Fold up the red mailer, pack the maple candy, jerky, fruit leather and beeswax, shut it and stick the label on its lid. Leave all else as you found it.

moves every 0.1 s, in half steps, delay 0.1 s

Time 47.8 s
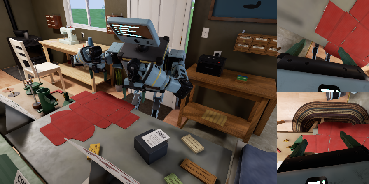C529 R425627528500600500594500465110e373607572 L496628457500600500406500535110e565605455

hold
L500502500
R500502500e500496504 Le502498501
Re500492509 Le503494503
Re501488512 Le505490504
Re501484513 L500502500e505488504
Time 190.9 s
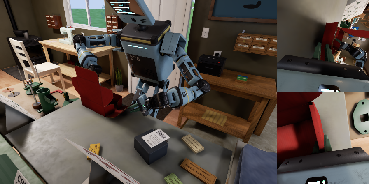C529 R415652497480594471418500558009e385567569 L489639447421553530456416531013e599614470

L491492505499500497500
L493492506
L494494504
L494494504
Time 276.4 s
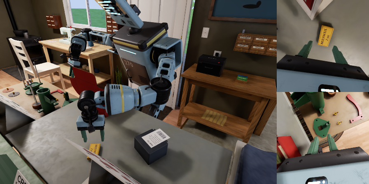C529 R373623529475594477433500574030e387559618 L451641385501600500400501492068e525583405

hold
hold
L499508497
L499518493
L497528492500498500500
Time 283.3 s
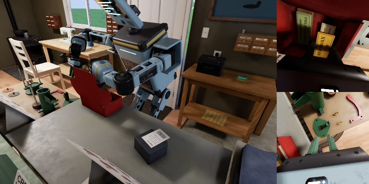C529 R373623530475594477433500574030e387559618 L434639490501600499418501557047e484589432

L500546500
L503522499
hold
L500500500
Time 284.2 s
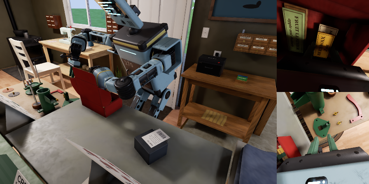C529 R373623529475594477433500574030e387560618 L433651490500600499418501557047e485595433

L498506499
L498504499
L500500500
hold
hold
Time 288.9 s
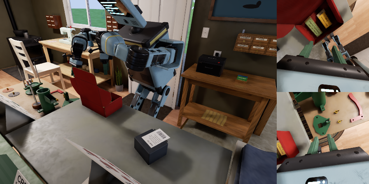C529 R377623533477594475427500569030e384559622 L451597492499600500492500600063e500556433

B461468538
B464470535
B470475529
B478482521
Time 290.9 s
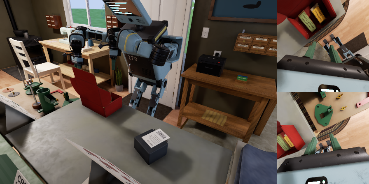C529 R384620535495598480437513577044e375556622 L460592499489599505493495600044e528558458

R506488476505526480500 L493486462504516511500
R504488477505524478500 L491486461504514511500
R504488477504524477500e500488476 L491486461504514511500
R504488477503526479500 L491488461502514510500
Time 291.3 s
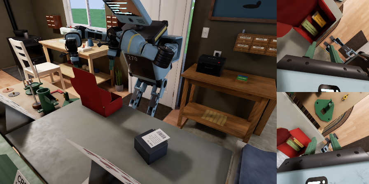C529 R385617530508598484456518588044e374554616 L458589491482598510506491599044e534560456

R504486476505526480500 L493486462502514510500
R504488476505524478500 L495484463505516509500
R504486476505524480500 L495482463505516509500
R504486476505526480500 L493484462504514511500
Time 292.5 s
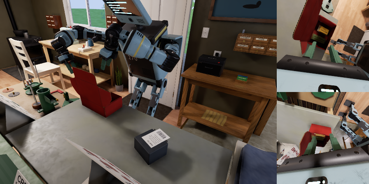C529 R388607513543588478521514597044e374552602 L454579465467590527542488590044e540564454

R503486473505526480500 L495486463504514511500e497494501
R505486474505524480500 L495486463504514511500
R503486473503524479500 L493488462503512508500
R502488475505526478500 L488494464503510508500
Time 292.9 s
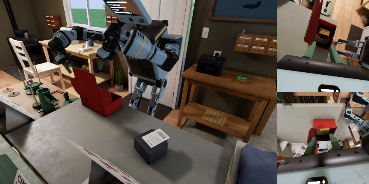C529 R389604507552581472541505591044e374553598 L452576457463587533552489585044e539563454

R502484475505526478500 L481496465502508505500
R501484472505524480500 L479498464501506503500
R495490467503520484500 L476504470499502502500
R490498458501516487500 L474512475
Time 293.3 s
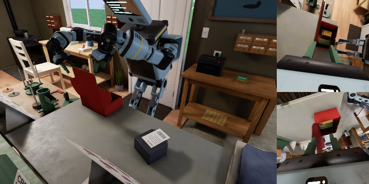C529 R389601501558573465557494582044e374555596 L448575449463585537557490581044e533561456

R490510449501510492500 L474518484
R491522446 L477520492
R501524459 L485520500
R512520479 L492516503
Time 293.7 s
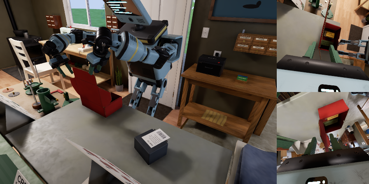C529 R387604491560571462561490578044e376558586 L443579446462585537557490581044e528561458

R510512493
L501502503
hold
hold
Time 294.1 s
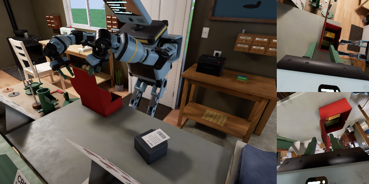C529 R389606489559571462561490578044e376559584 L443581447462585536557490582044e527562458

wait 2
R504504495500500500474 L496506500500500500473
R509512491e501516494 L490512502501502498500
R512520488501500498500 L486520502
R514524489 L485524504
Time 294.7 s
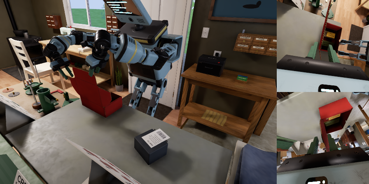C529 R390607488559571462562490578024e376561583 L442582447463585537557490581027e526563458

R516522488 L485526509502500501500
R519522487 L489524510
R516516489 L491520509
R510510493 L493514506
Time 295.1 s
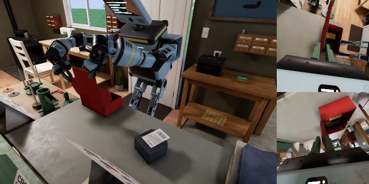C529 R393612485560571462561490578018e377564580 L439588448463585538558489581017e524566459

R503504497
hold
hold
R500500500500500500493 L500500500500500500493
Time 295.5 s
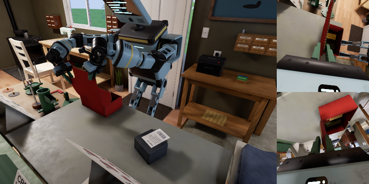C529 R395613484560571462561490578018e377564580 L438589449463585538558489581017e524567459

hold
R500500500500500500496 L500500500500500500497
hold
R500500500500500500497 L500500500500500500497
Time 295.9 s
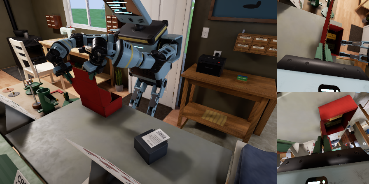C529 R395613484560571462561490578007e377564580 L438589449463585538558489581006e524567459

hold
hold
hold
R500500500500500500497
L500500500500500500504
hold
R500500500500500500504
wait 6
L498500499
hold
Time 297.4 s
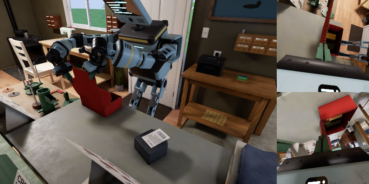C529 R395613484560571463561489578002e377564580 L438589449463585538558489581002e524567459

hold
hold
L502500501494498504500e519500491
L503500503485498509500
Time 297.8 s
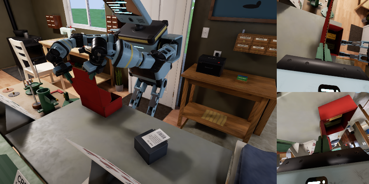C529 R395613484560571462561489578002e377564580 L438589449463585538558489581002e524567459

R500500500 L506500507478500514500
L507500508475500517500
L507500510475500517500
L507502510475500517500
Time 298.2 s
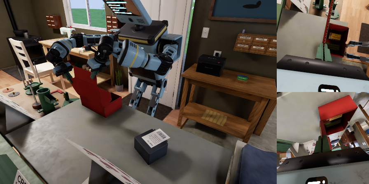C529 R395613484560571462561490578002e377564580 L439589451453585524558509581002e533569456

L507502510472500518500
L507502510472500518500
L505504509475500517500e543508493
L505504509472500518500
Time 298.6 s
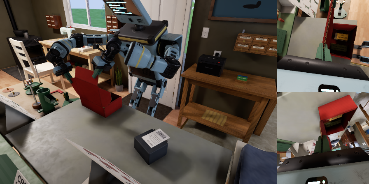C529 R394613484560571462561490579002e377564580 L440590453442581507555533577003e543573453

L505506509472500518500
L506506507472500518500
L506506507475500517500
L505506504478500514500
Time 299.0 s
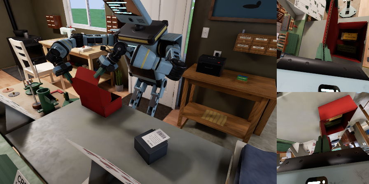C529 R394613484560571462561490578002e377564580 L442591455431572492549555568003e551576452

L501504503488500508500
L500502500495500502500
hold
hold
L502502501490500507500
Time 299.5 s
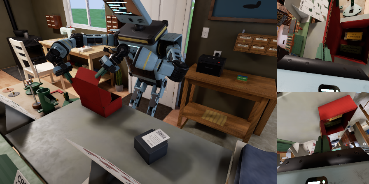C529 R394613484560571462561490578002e377564580 L442591455427567487546562564002e555578452

L505504504482500512500
L505506504477500516500
L505506504475500517500
L505508504472500518500
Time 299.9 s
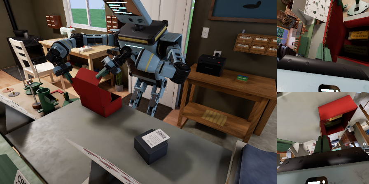C529 R394613484560571462561490578002e377564580 L443592456421558479539574555003e558581453

L505508504472500518500
L505510504474500519500
L505510504474500519500
L502510505473500516500e516534509
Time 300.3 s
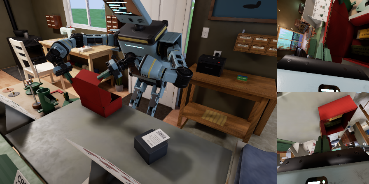C529 R395613484560571462561490578002e377564580 L444594458414540469528588538003e563588454

L502510505473500516500
L503510503474500519500
L503510503474500519500
L503512503473500516500
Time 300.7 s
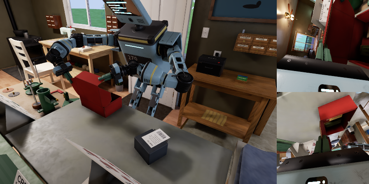C529 R395613484560571462561490578002e377564580 L444596458410521463514597520003e566597457

L503512503473500516500
L501512503474500519500
L501512503474500519500e510546526
L502512501475500517500
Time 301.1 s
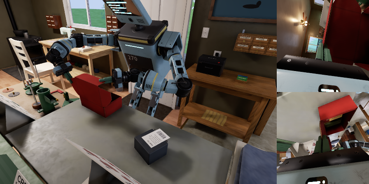C529 R395613484560571462561490579002e377564580 L445599459408500460500600500003e569608463

L500512500473500516500
L500512500475500517500
L500510500477500516500
L500508500479500513500
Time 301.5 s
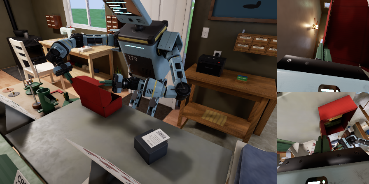C529 R395613484560571462561490579003e377564580 L445601459410480462486597481003e571619470

L498508499482500512500
L498506499484500511500
L498506499488500508500
L500504500
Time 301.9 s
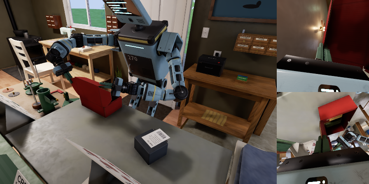C529 R395613484560571462561490579002e377564580 L444603459412468466478593469002e570628478

L500502500497498501500
hold
hold
L500498500506500496500
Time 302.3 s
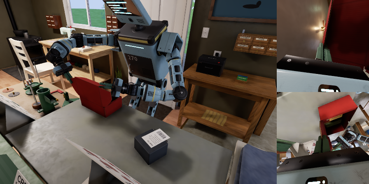C529 R395613484560571462561490578002e377564580 L444603459412466466477592467002e569629480

L502494501513500490500
L502490501517500486500
L500488500523500484500
L500486500525500483500
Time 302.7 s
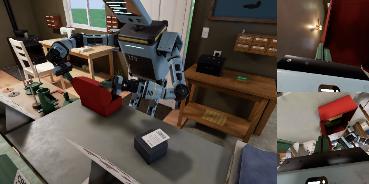C529 R394613484560571462561490578002e377564580 L445602459410478462486597478002e570625475

L500486500526500481500
L500486500529500480500
L500486500529500480500
L499486497528500482500
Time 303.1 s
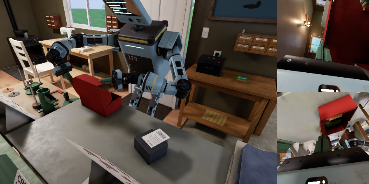C529 R394613484560570462561490578002e377565580 L445599459408501460501600501002e569612465

L499486497528500482500
L498488495529500480500
L498488495527500479500
L498490495526500481500
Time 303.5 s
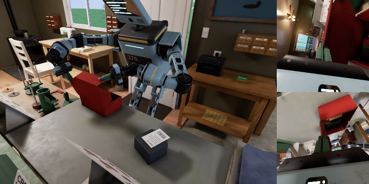C529 R394613484560570462561489578002e377565580 L444596458410525464517596523002e566600458

L499490497525498483500
L499492497523498484500
L497492497517498486500e487466490
L499496497510500493500
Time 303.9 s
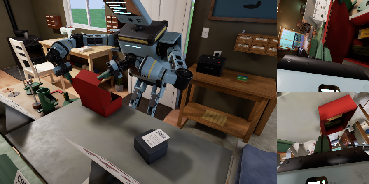C529 R395613484560570462561490578002e377565580 L444594458415542470529587540002e563590455

hold
L500500500
hold
L500500500500500500539
hold
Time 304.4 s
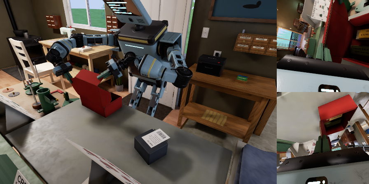C529 R395613484560570462561490578002e377565580 L444594458415544471530585542002e562588454

hold
hold
hold
hold
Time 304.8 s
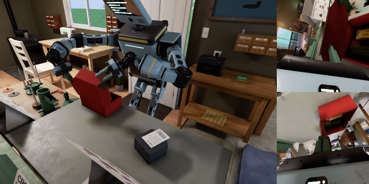C529 R395613484560570462561490578002e377565580 L444594458415544471530585542041e562588454

L503498499
L515496496
L530494492
L545490487
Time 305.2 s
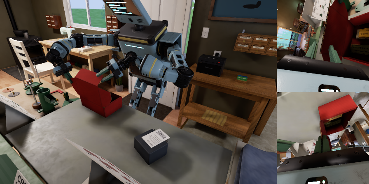C529 R395613484560570462561490578002e377565580 L446593457415544471530586542041e564587454

L556486483
L554490482503498497500
L546494485508498497500
L531498485512498497500
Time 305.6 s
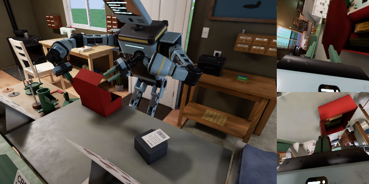C529 R395613484560570462561490578002e377565580 L457591453416546471531584544041e575584455

L516506488520496494500
L509508489523496493500
L509508489525496494500
L510508487525496494500
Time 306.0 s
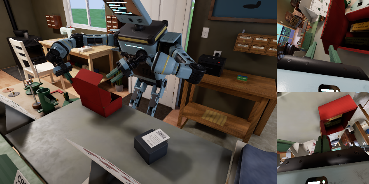C529 R395613484560570462561490578002e377565580 L461592451419553476533576557041e580582455

L508508486525496494500
L506510487526494492500
L506510487526494492500
L508508488523496493500
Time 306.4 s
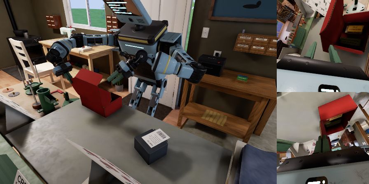C529 R395613484560570462561490578002e377565580 L463594448423561484534561571041e580581455

L508508486523496493500
L508508486525496494500e497492497
L508508488525496494500
L508508488525494494500
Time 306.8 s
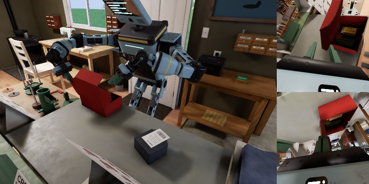C529 R395613484560570462561489578002e377565580 L465596445426567494534545582041e579580455

L508506488525494494500
L509508491526496492500
L507508490523496493500
L508508488523496493500
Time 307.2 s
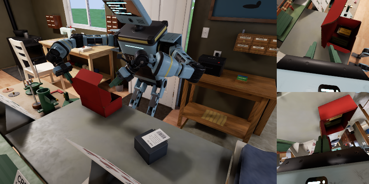C529 R395613484560570462561490578002e377565580 L467597443430571505533526591041e578580454

L509508489526496492500
L509506489525496494500
L507506490525494494500
L507508490523494493500
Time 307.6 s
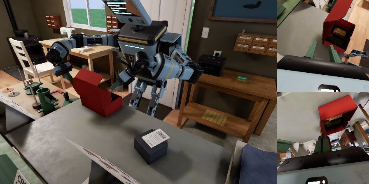C529 R394613484560570462561490578002e377565580 L469599440434573516531507595041e576580454

L504510491523496493500
L494518495518496495500
L484526502511498496500
L482526507505500498500
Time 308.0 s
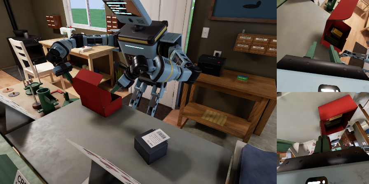C529 R395613484560570462561490578002e377565580 L468602439436573525528491596041e572581454

L484520506
L492512503
L497504501
hold
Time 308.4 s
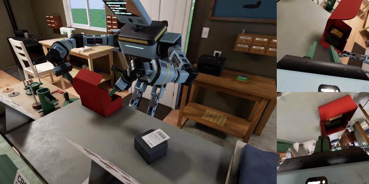C529 R394613484560570462561490578002e377565580 L465606440437573526528490596041e569584453

hold
L495504502500498500493e502494501
L489510506
L484516506500496500493
L482524507500496500493
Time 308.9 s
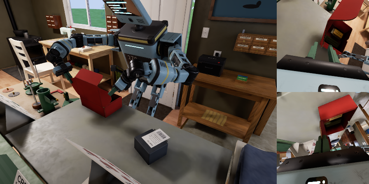C529 R395613484560570462561490578002e377565580 L464606441436573525527490596034e569583453

L479522508
L478520510500500500493
L484516506
L489512504500500500495
